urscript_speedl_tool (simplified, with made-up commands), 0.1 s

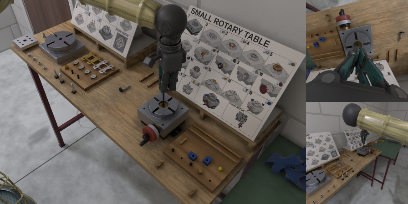R 48 610 671, 0 100 0, -29 0 96, 4. Base. Camera 1650, 0 71 70, 100 0 0

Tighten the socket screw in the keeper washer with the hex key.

speedl(in_tool([0.000, -0.007, 0.000, 0.01, 0.00, 0.65]), a=5)
rq_move(255)
set_base([0.000, 0.000, 0.00])
